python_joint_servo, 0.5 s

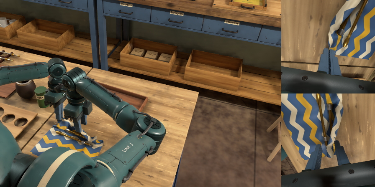R joints 70 14 -76 89 70 -98 -19, 451 -8 87, 0 0 -100, 100 0 0, 30. L joints 71 23 -79 73 80 -94 -41, 502 122 43, -19 0 -98, -98 -1 19, 2. Torso joints 386. Base. Camera -148 -415 816, 74 23 -63, 33 -94 4
right.servo_j([1.223, 0.245, -1.334, 1.558, 1.227, -1.704, -0.323])
right.gripper.move(0.030)
left.servo_j([1.234, 0.405, -1.386, 1.269, 1.402, -1.647, -0.718])
left.gripper.move(0.002)
torso.move(0.386)
base.move(0.000, 0.000, 0.000)

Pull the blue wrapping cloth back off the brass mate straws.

left.servo_j([1.231, 0.390, -1.385, 1.230, 1.410, -1.651, -0.741])
left.gripper.move(0.000)
